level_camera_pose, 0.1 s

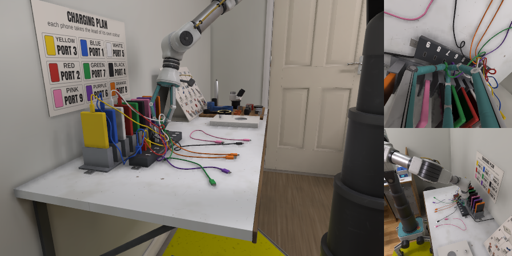R -110 213 865, -17 96 -23, -34 -27 -90, 1, tips 0 -13 198, 4 1 198, -3 1 198. Base. Camera 286, 0 25 97, 100 2 0
R473553466483596477466473410001t500500500i500500500m500500500 B500500500

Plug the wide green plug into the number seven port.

R473554466482596477466472410069t500539482i454475468m545474468
